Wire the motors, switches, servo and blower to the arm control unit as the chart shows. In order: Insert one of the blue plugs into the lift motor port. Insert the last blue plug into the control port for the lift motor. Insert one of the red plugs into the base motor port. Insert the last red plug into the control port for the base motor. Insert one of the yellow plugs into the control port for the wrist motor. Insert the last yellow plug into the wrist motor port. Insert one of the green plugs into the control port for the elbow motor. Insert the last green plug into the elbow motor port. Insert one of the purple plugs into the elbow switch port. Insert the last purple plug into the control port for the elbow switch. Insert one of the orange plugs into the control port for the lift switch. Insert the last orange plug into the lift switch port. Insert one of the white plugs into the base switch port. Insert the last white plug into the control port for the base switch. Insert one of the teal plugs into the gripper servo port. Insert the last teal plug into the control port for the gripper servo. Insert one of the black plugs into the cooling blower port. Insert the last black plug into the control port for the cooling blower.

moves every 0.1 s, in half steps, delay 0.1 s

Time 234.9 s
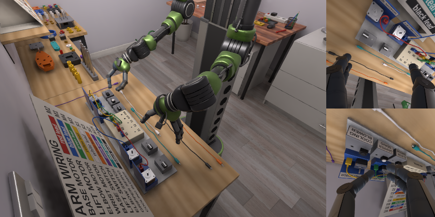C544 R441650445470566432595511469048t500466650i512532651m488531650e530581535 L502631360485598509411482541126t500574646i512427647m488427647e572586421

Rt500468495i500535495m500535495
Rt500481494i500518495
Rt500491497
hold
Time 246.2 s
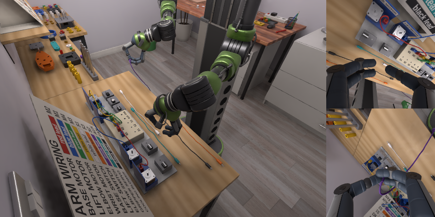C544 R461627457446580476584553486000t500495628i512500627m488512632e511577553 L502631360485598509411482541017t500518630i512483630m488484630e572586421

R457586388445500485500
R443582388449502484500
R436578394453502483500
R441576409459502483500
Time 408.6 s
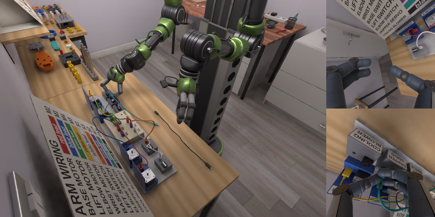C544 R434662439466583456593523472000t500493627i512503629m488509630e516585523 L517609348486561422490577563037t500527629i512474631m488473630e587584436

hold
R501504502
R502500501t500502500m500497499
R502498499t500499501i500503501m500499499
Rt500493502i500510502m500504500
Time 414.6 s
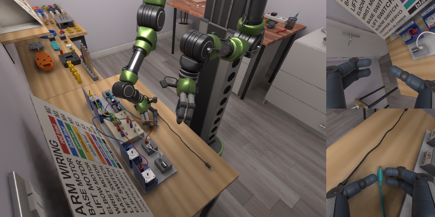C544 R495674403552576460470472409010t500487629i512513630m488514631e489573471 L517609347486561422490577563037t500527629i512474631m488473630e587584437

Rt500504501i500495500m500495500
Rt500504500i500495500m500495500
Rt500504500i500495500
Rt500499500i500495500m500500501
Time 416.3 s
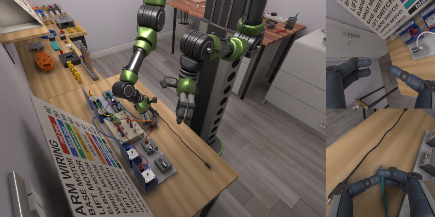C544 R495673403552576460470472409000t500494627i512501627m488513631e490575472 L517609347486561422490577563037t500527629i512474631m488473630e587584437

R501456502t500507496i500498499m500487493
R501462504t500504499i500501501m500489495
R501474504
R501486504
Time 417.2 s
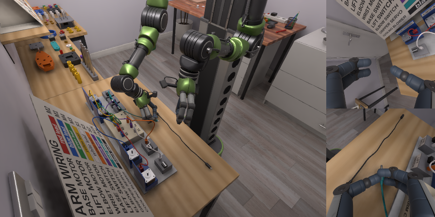C544 R495666403552576460470472409000t500493629i512502628m488512631e493578479 L517609347486561422490577563037t500527629i512474631m488473630e587584437

R496500501493496512500
R492498502486492523500
R486494502481488533500
R482486503474486546500
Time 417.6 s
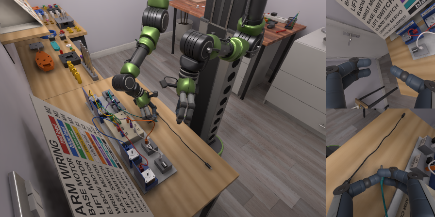C544 R494666403546578458476465409000t500493629i512502628m488512631e496580484 L517609347486561422490577563037t500527629i512474631m488473630e587584437

R478478503472484552500i500499499m500489493
R474472504471482557500
R469468501473480561500t500507496i500497498m500488492
R467466502475480562500t500506497i500498499m500489493
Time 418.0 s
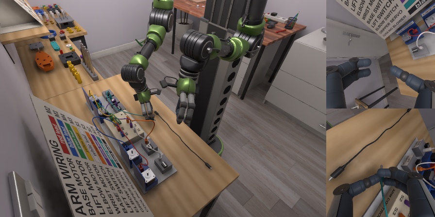C544 R488662403522582447504445416000t500493629i512502628m488512631e503584497 L517609347486561422490577563037t500527629i512474631m488473630e587584437

R466466500477478561500t500508496i500497498m500487492
R465468500479478563500t500509495i500496498m500486491
R463468501481476562500t500511494i500495497m500485490
R460468500486476563500t500512492i500494496m500484489
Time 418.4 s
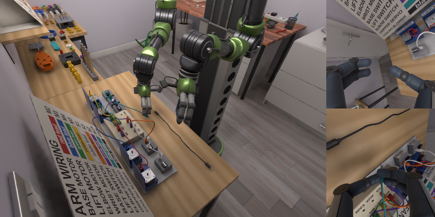C544 R482657403501580440533443425000t500493629i512501628m488512631e507586507 L517609347486561422490577563037t500527629i512474631m488473630e587584436

R458470500488474562500t500514491i500494496m500482488
R456474499490474564500
R454480499492472563500i500494496
R453482498497472564500m500481487
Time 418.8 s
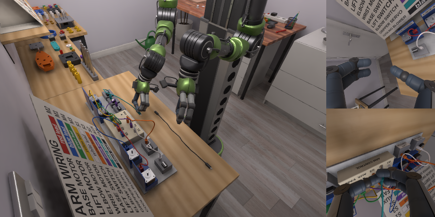C544 R474652402482572433564457436000t500493629i512500628m488512631e508586512 L517609347486561422490577563037t500527629i512474631m488473630e587584436

R451484498498470563500
R452486500502470562500
R452490500503472558500
R460502500504476549500
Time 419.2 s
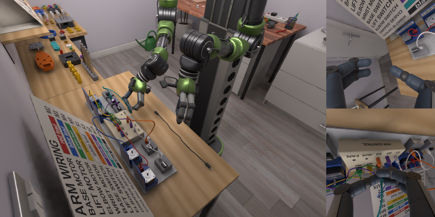C544 R465649402469563429586487451000t500493629i512500628m488512631e509586514 L517609347486561422490577563037t500527629i512474631m488473630e587584436

R470516499505480538500
R483528499504486526500
R492534500503492516500t500510494i500496497m500483488
R497532503t500506498i500499499m500486491
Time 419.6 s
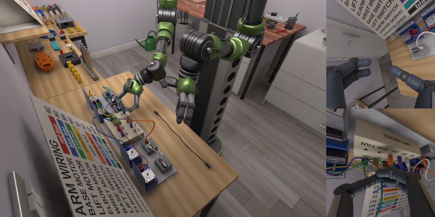C544 R459652401464558427592508461000t500493629i512500628m488512631e508586512 L517609347486561422490577563037t500527629i512474631m488473630e587584436

R499524502t500504499i500501500m500487492
R501514502
Rt500505498i500499499
hold
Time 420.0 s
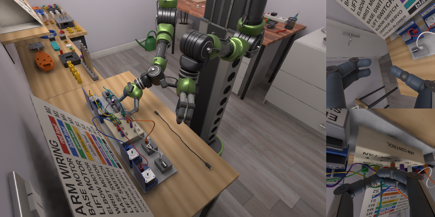C544 R459656401464558427592510462000t500493630i512501628m488512631e508586511 L517609347486561422490577563037t500527629i512474631m488473630e587584436

hold
hold
R501502504505500496500
R501504504510500493500
R501506504
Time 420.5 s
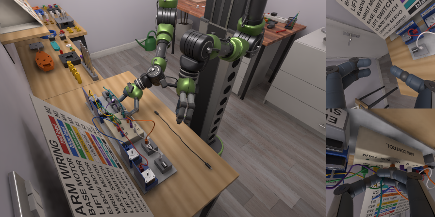C544 R459657401465561429592509462000t500493630i512501628m488512631e508586511 L517609347486561422490577563037t500527629i512474631m488473630e587584436

R501504502505500496500
R501504502
R502504501
R502506501
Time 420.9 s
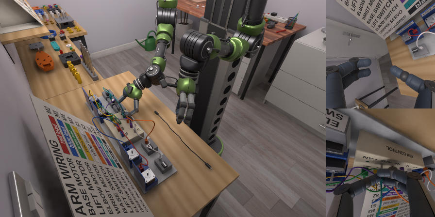C544 R459658401466563430592508462000t500493630i512501628m488512631e508586510 L517609347486561422490577563037t500527629i512474631m488473630e587584436

hold
R501504502
R501506504m500487491
R501508502t500508496i500497498m500486490
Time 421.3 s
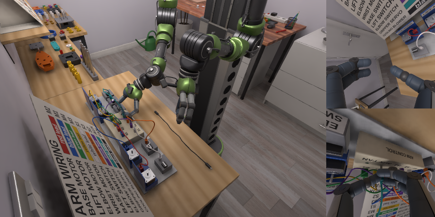C544 R459658401466563430592508462000t500493630i512501628m488512631e508586510 L517609347486561422490577563037t500527629i512474631m488473630e587584436

R501508502t500509495i500496497m500484489
Rt500511493i500495496m500483488
Rt500512492i500494496m500482487
Rt500514491i500493495m500481486
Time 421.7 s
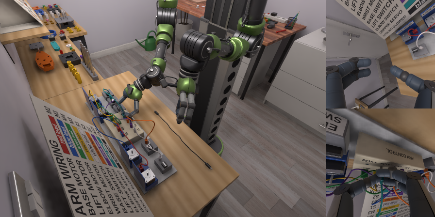C544 R459659401466563430592508462000t500493629i512500628m488512631e508586509 L517609347486561422490577563037t500527629i512474631m488473630e587584436

hold
hold
R501506504495500504500
R502506506492500507500
R502508508502500499500
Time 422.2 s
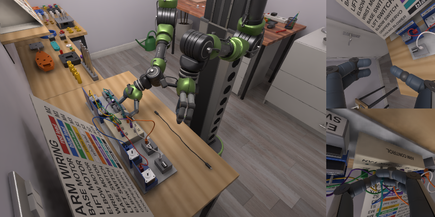C544 R459659402464560428592509462000t500493629i512500627m488512631e508586509 L517609347486561422490577563037t500527629i512474631m488473630e587584436

R500512506515500489500
R500514506524500482500
R500516506527500479500
R502516506522500483500
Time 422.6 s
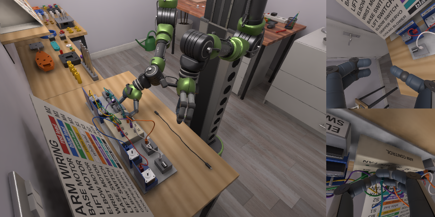C544 R459660402470570435593505463000t500493629i512500627m488512631e508586508 L517609348486561422490577563037t500527629i512474631m488473630e587584436

R504518505517500486500
hold
R504512505505500496500
hold
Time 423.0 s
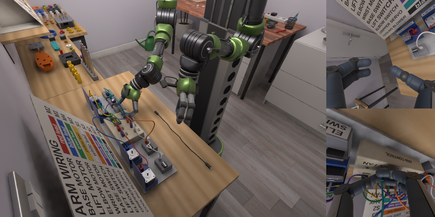C544 R459661402474575440593503463000t500493629i512499627m488512631e507586507 L517609348486561422490577563037t500527629i512474631m488473630e587584436

hold
R501506504t500513493m500480486
R501500502500500500500t500510495i500496497m500485490
R501498502t500503498i500498499m500494497
Rt500499500i500501500m500501500
Rt500498500i500502500m500502500
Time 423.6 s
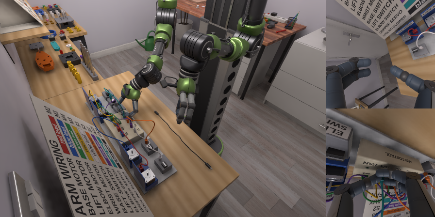C544 R459660402474575440593503463000t500492629i512500628m488513631e507586507 L517609347486561422490577563037t500527629i512474631m488473630e587584436

Rt500496500i500504500m500504500
Rt500495500i500505500m500504500
Rt500491500i500512501m500509500
Ri500513502m500505500
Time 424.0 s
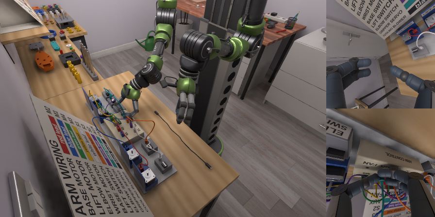C544 R459660402474575440593503463007t500487629i512506628m488517631e507586507 L517609347486561422490577563037t500527629i512474631m488473630e587584436

Ri500511502m500501499
Rm500497500
R503498503i500503501
R504492505m500498500
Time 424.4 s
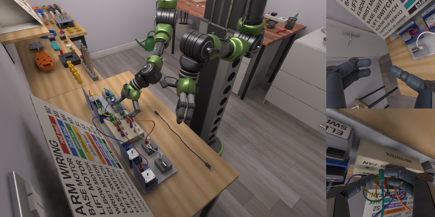C544 R459660402474575440593503463018t500482629i512516630m488518631e507586507 L517609347486561422490577563037t500527629i512474631m488473630e587584436

R504484507
R506468513
R510454520502498499500
R518444526507494502500
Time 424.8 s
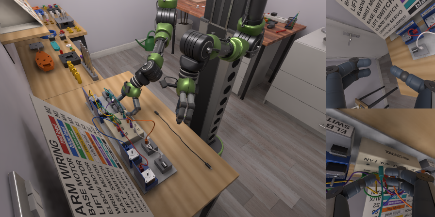C544 R461654405474576440593503464018t500482629i512516630m488517631e508586511 L517609347486561422490577563037t500527629i512474631m488473630e587584436

R525444528516488504500
R536456529529478506500
R545472524538468507500
R553490522547458509500
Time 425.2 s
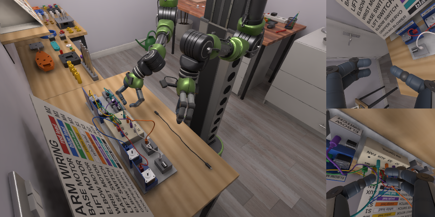C544 R466648409479583449596510476018t500482629i512516630m488517631e509586516 L517609347486561422490577563037t500527629i512474631m488473630e587584436

R558502518553454509500
R561504515555450508500
R565504516555446510500
R564502518554444511500
